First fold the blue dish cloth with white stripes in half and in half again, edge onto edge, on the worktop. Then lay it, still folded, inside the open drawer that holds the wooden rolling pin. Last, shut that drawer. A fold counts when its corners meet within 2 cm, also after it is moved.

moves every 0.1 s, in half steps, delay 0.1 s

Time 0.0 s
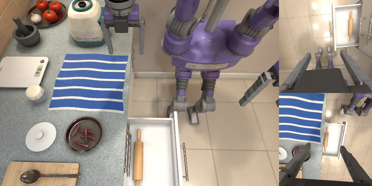C560 R484602342500600500600500498080e547562420 L571602298500600500400500502080e612579380

hold
R500494500 L500494500e500492500
R500478497e501480499 L500478497e503472503
R500460497e501460499 L500460497e507446507
R500450494e504450499 L500448494e510428510
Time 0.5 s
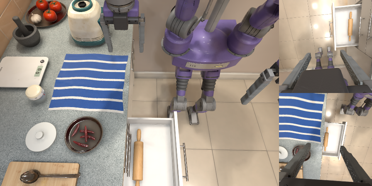C560 R484597342500600500600500498080e547558419 L571597298500600500400500502080e612574379

R500448497500500500500e506448500 L500446494500500500500e511424511
R500452500e507450501 L500450497e516422516
R500464503e508452503 L500464503e521418524
R500482503e510462504 L500484506e521428527
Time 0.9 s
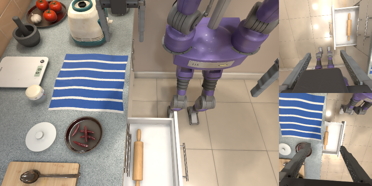C560 R484587341500600500600500498080e548547419 L571587297500600499400500502080e615558382

R500498503 L501500504
hold
hold
hold
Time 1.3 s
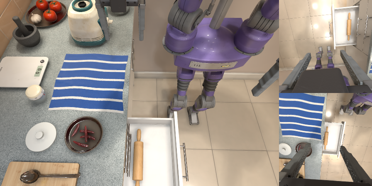C560 R484587342500600500600500498080e549545420 L571587298500600500400500502080e617553385

hold
R482512499503490503496 L482510504500508500497
R463526506504478504492 L462522518499518501492
R448536513504470504500 L439532535497528503500
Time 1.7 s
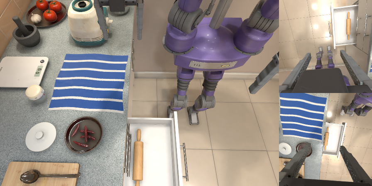C560 R481590342498600501600502506072e548545419 L567589300500600500400500508073e616552387

R442540516506468506495 L426540545496534504494
R438544514507466507500 L421544545496536504500
R438544511507464507495 L421544542497536506495
R439542510507464507500 L421544545499536504500
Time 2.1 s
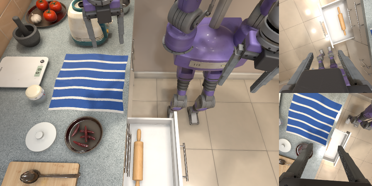C560 R468599345494600505595505530062e545545415 L551598309496600497406497533062e616551392

R439542513507466507495 L419544547497538503495
R439542513506466506500 L419544547496538504500
R439542513506466506495 L421544545497536506495
R441542511507466507500 L421544545497536506500
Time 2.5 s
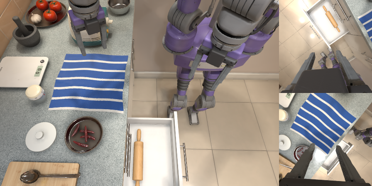C560 R455608348488599507584506554052e541545412 L534608319493600496418496558052e613551394

R439542513507466507495 L421544545496536504495
R438542511506464506500 L421544545496538504500
R438542511506464506495 L419546547497538506495
R439542510507466507500 L421546548499536504500
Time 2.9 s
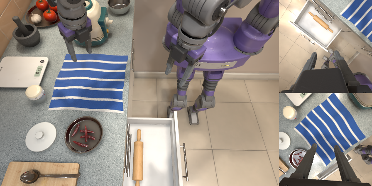C560 R442617351482598508567507574042e536546408 L517618329488599496438496578042e607552394

R441542511506466508496 L422544547497536503495
R445540510504466507500 L422542544496536504500
R450534510506466506495 L426540542497536506495
R462526507507466507500 L443532534497538506500
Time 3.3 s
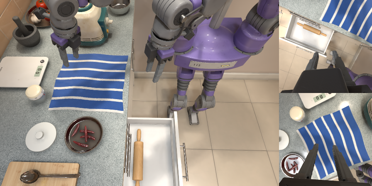C560 R430626353475597506546506589033e531547405 L501627339485599497461497592032e599555393

R467522504507466507497 L459524524496536504500
R466526506506468506500 L458528525496532504500
R456536507506470506500 L445540533497526503500
R443554508504476504500 L434554538499520501500
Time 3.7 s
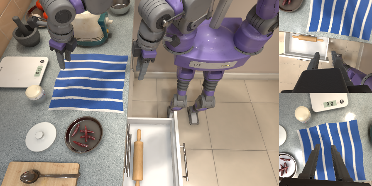C560 R422632354470595504523503597030e527548404 L490634345481598498484499599032e593558393

R435568511504480504500 L428562541500518503497
R438574511503480503500 L434566538500518503497
R448570510503482503500 L442564535499518501500
R462554507503484503500 L458550528499516501500
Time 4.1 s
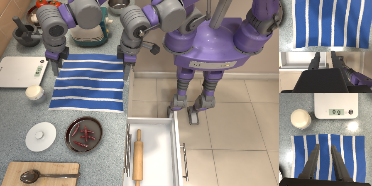C560 R409647356467594502509501600030e516552399 L476647353480598500497499600029e582566392

R475538506503488503500 L472534517499512501500
R487518504 L487518507499508501500
R497506500499498501500
hold
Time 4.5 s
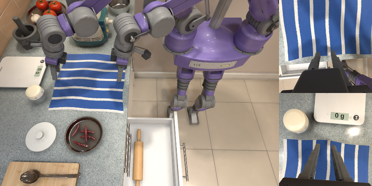C560 R406652357466594501503500600030e512554398 L472652355480598501504500600029e579568392

R500498500500500500500 L501498501
hold
hold
R494516503 L497514500
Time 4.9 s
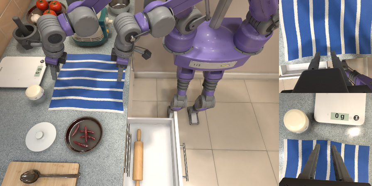C560 R406652357466594501503500600030e512554398 L473652355480598501503500600029e579568392

R487532507500502500500 L497530500
R486538506 L496538501
R490536504 L496536501
R497532503 L496532501
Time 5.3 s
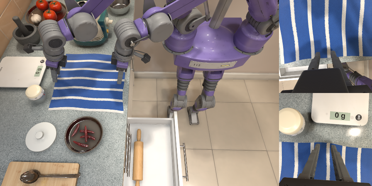C560 R403659358466594501504500600030e508556396 L472659356480598501503500600029e577570391

R500526500 L499526501501500501500
R501514499 L500516500
L499506499
hold
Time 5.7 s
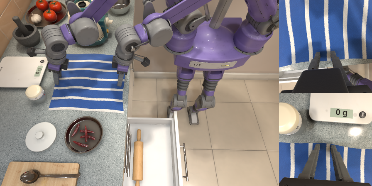C560 R404662358466594501504500600030e506557396 L472662356479598501503500600029e576571391

hold
R499504501501500501490 L499504499499500499490
R497504500501500501490 L499504499500500497490
R499504499500500503490 L499504499500500497490
R499504499500500503490 L499504499500500497490
